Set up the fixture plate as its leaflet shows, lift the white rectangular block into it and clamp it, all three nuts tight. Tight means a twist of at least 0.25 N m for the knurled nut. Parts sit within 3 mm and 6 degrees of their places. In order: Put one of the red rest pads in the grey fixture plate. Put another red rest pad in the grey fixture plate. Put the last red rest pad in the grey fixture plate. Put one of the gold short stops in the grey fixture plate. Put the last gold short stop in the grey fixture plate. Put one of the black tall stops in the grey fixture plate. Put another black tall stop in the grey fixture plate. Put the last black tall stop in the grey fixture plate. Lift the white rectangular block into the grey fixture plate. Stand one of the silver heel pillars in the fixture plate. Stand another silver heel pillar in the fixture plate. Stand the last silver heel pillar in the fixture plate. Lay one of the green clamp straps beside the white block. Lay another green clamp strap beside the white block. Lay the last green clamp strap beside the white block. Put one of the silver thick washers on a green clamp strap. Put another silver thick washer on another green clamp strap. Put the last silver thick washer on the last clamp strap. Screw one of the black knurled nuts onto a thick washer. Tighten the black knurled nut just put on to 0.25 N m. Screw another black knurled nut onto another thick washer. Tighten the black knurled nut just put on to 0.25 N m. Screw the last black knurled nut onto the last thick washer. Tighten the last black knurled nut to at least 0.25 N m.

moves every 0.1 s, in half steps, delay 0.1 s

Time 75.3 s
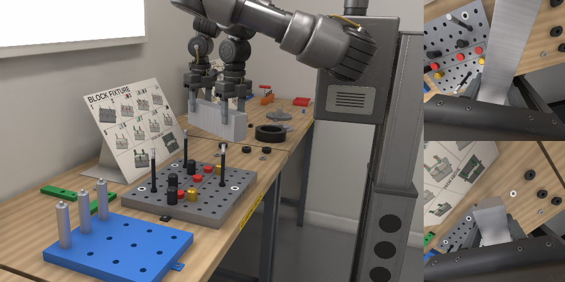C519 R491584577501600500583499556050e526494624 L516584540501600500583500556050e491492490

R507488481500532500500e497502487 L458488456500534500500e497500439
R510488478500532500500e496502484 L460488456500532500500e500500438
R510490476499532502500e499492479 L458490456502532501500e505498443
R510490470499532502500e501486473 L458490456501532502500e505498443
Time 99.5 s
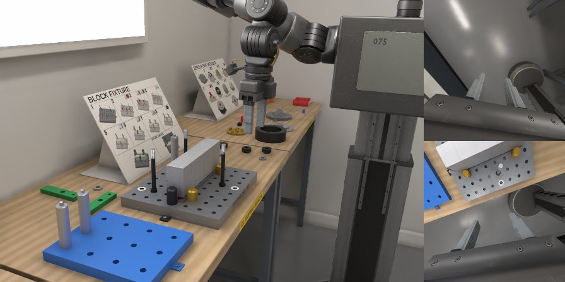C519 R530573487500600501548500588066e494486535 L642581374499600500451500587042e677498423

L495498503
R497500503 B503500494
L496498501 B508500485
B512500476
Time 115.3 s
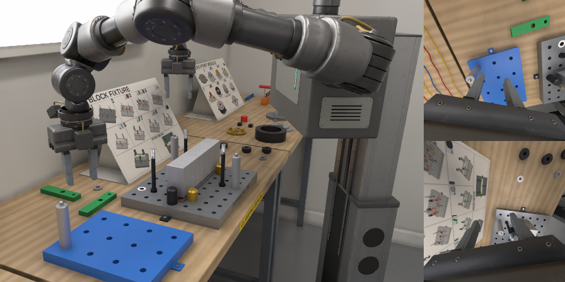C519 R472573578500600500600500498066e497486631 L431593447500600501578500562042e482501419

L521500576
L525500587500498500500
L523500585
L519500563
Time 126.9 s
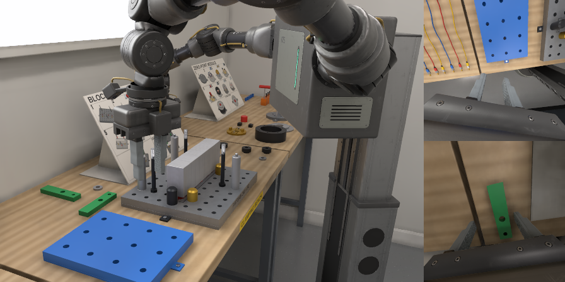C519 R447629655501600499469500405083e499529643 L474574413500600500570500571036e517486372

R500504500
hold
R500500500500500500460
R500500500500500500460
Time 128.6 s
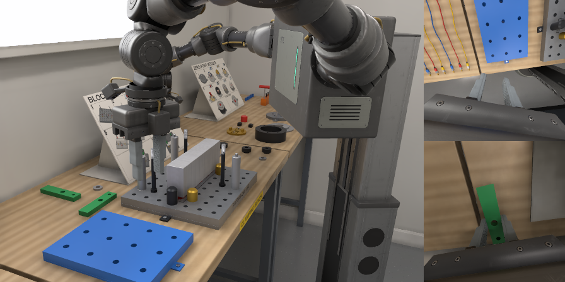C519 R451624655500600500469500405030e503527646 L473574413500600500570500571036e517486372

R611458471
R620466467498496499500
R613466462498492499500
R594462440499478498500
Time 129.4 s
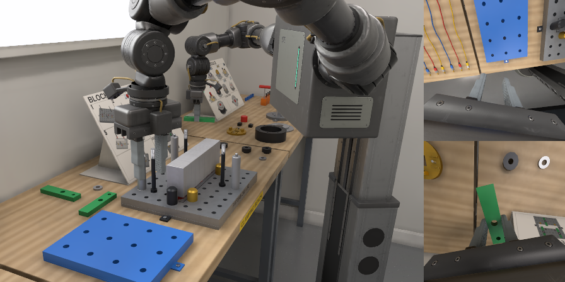C519 R486607630499600500502500400030e536524661 L474574413499600500570500571036e517486372

R476464380499428498500e401456461
R474462379501426498500e390444448
R476460378501424498500e390440438
R479460377498422499500e396440425
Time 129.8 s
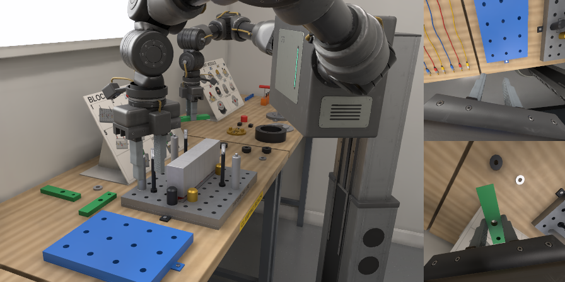C519 R481599605500600501553500415030e516515654 L473574413500600500570500571036e517486372

R478462378499420498500e401432412
R476460380500418500500e406436401
R478460378500414500500e414448395
R488464379501414498500e424456395
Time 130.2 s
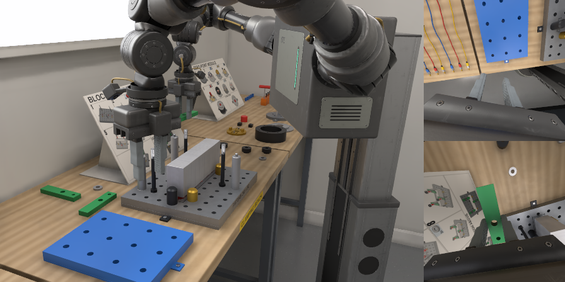C519 R476591579500600501592500461030e495501635 L474574413500600500570500571036e517486372

R500468380501416498500e433464392
R517474380498420499500e445468388
R532478384498422499500e455468389
R549484393500428500500e462472387
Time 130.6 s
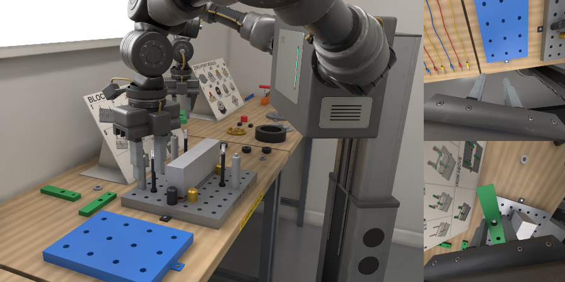C519 R477585554500600501598500521030e480493612 L473574413500600500570500571036e517486372

R561490400500434500500e468478386
R570496407498440499500e477482384
R575498410498444499500
R578500415500446500500
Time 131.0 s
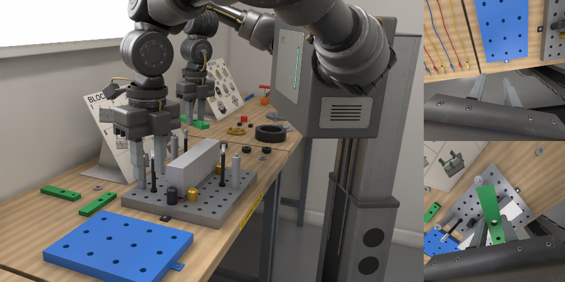C519 R491584532500600500576500565030e473488587 L474574413500600500570500571036e517486372

R578500415500446500500
R572500422500450500500
R560504437500458500500
R537512460500474500500
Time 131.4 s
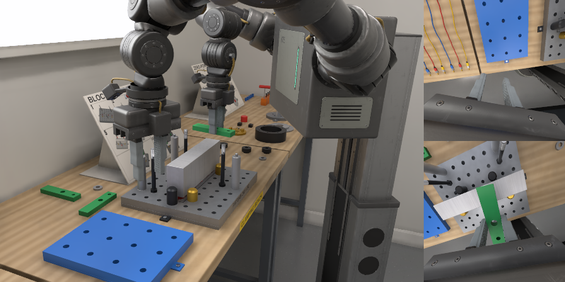C519 R507585515500600501546500589030e472487559 L474574412500600500570500571036e517486372

R515520483500490500500
R502514499
R499504502498500499500
hold
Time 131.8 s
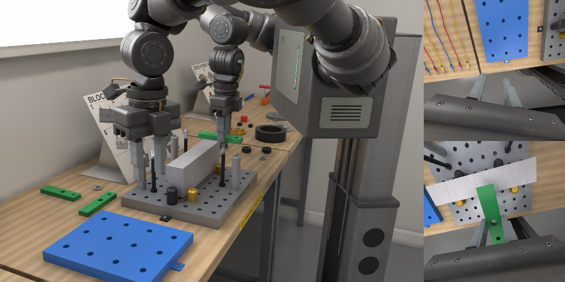C519 R510588511500600501538500592030e473490549 L474574413500600500570500571036e517486372

hold
hold
hold
R502506501500498500500
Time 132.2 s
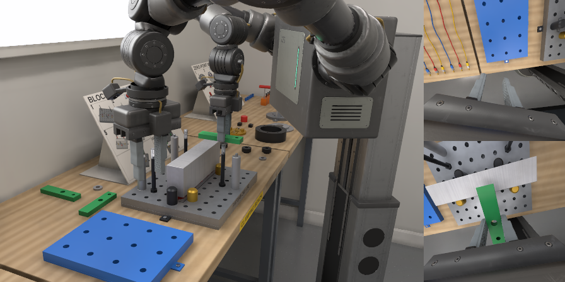C519 R510588511500600500539500592030e472490550 L474574412500600500570500571036e517486372

R504516499
R502522499502498501500
R501522498
R500524500e497520489
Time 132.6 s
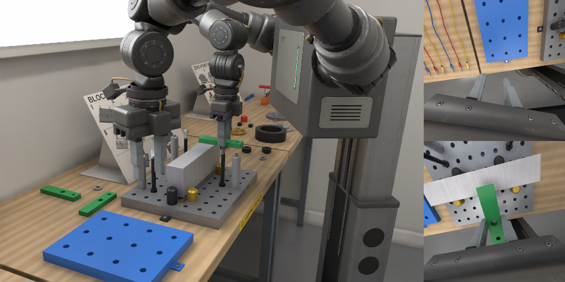C519 R510592511500600501537499593030e472493548 L474574413500600500570500571036e517486372

R502524501e497520489
R502522501e496520491
R500518500e495520495
R500510500e496512499
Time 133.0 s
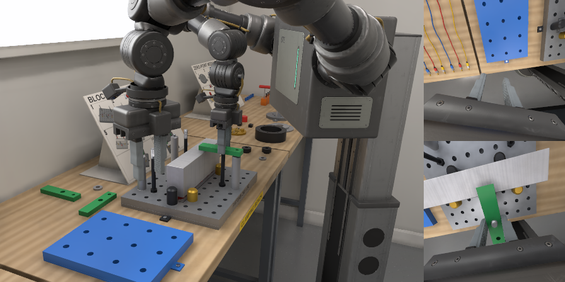C519 R511598511500600501537499593030e471498545 L474574413500600500570500571036e517486372

hold
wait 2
R500502500500500500514
R500502500500500500511
hold
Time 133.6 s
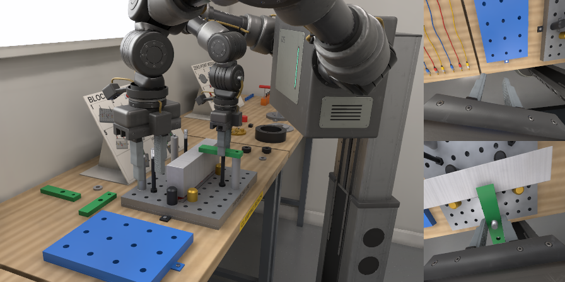C519 R511598511500600501537499593030e470500545 L474574412500600500570500571036e517486372

hold
hold
hold
R501490502
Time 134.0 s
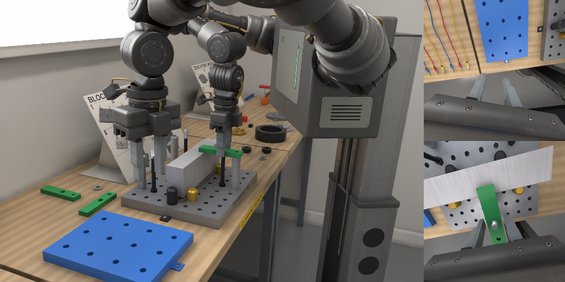C519 R510599511500600501537499593041e470501545 L474574412500600500570500571036e517486372

R501476502
R489462510
R469450523e503450561
R445452545e499452599
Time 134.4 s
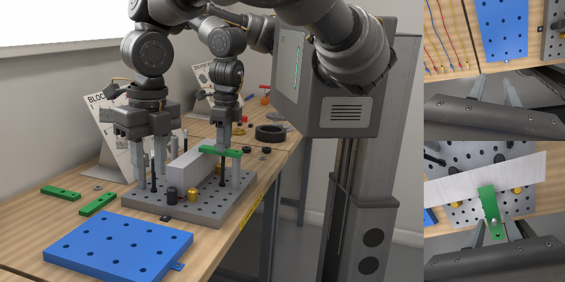C519 R510594511500600501537499593041e471496548 L474574412500600500570500571036e517486372

R422460570
R413466589
R414468597
R424468600
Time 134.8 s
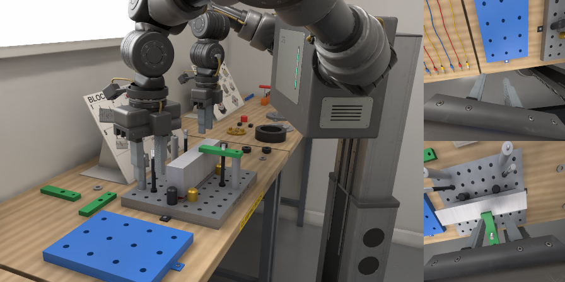C519 R494585525500600500537500593041e471489575 L474574412500600500570500571036e517486372

R431466606e540488639
R443468605e550484623
R453470601e558474602
R467476580e549478573
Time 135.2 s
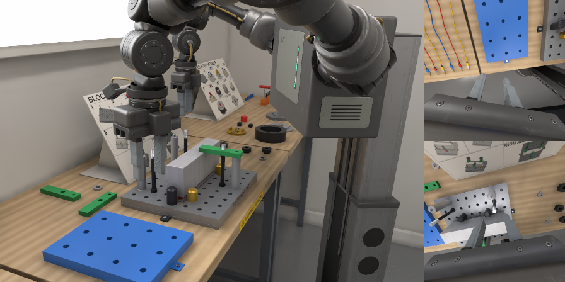C519 R479578548500600500537500593041e479486605 L474574412500600500570500571036e517486372

R477482556e533488548
R488492530
hold
R498500499
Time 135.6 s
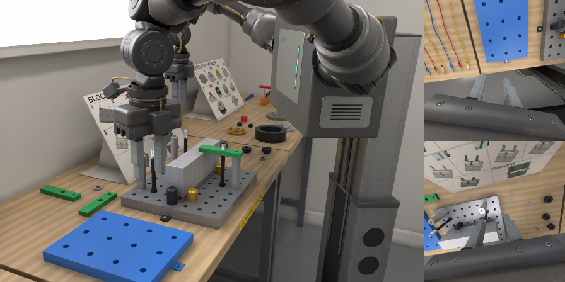C519 R474574561500600500537500593041e487484617 L474574413499600500570500571036e517486372

hold
hold
B501500496
B504500484
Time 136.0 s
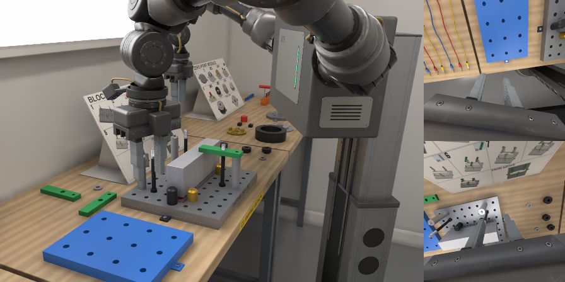C519 R474574561500600501537500593041e487484616 L474574412500600500570500571036e517486372

B509500468
R499500504 B513499453
R496502507 L494500507 B516499442
B517499435
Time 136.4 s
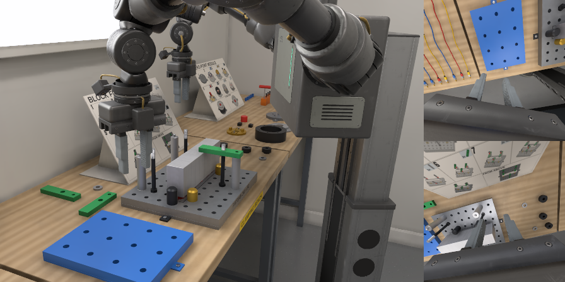C519 R476574569500600501545499589041e494484624 L463574422499600501576500565036e502486378

B518499433
L502498501 B518499436
B516499444
B512499455
